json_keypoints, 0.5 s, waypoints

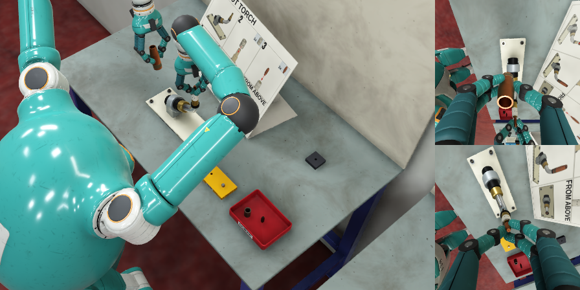R 443 74 1020, 9 -2 -100, 96 -26 9, 0, tips 0 -9 145, 12 10 146, -12 0 144. L 414 243 1027, 0 -26 -97, 100 0 0, 13, tips 0 16 145, 12 -12 146, -12 -16 146. Base. Camera -132 -826 2233, 35 47 -81, 82 -57 2
{"right": {"points": [432.1, 76.0, 1140.0, 433.5, 76.7, 1019.6, 452.7, 71.6, 1021.4], "thumb": [0.0, -8.8, 144.5], "index": [11.5, 9.8, 146.1], "middle": [-11.5, 0.4, 144.1]}, "left": {"points": [413.8, 273.7, 1143.2, 430.5, 242.8, 1027.2, 397.0, 242.8, 1027.2], "thumb": [0.0, 16.4, 144.6], "index": [11.5, -12.4, 145.8], "middle": [-11.5, -15.8, 146.1]}, "base": [0.0, 0.0, 0.000]}

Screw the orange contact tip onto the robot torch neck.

{"right": {"points": [432.7, 81.3, 1139.1, 433.2, 81.5, 1018.7, 449.1, 69.5, 1020.4], "thumb": [0.0, -2.3, 141.2], "index": [11.5, 0.5, 142.4], "middle": [-11.5, -1.9, 142.5]}, "left": {"points": [413.8, 273.5, 1143.5, 423.8, 242.6, 1027.6, 403.8, 242.6, 1027.6], "thumb": [0.0, -12.7, 128.6], "index": [11.5, 8.5, 135.8], "middle": [-11.5, 15.1, 129.1]}}
